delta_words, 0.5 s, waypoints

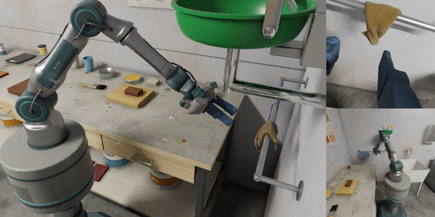R 232 545 764, 75 51 -42, -49 0 -87, 60. Camera 1668, -1 53 85, 100 2 0

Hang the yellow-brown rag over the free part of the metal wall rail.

R left 30 up 34 away 14 tipnear 1 tipright 2
